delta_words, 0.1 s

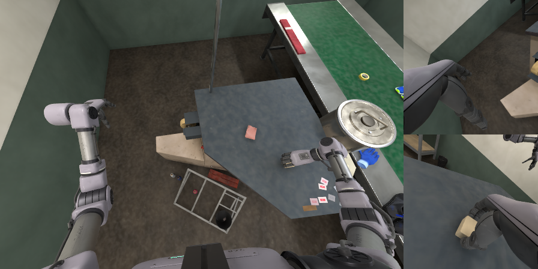R 521 809 127, 0 100 -1, -99 0 -14, 45, tips 15 16 125, 23 76 126, 5 76 126, -13 76 122, -34 76 110. L -463 597 336, 0 100 0, 9 0 -100, 96, tips 15 12 123, 26 -105 124, 5 -106 125, -16 -106 122, -40 -102 103. Base. Camera 1834, 0 93 36, 100 0 0

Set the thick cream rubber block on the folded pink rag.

R right 0 tipaway 0 close 16t500502499i500498499m500499499r500495500l501495500 L right 0 B500500500
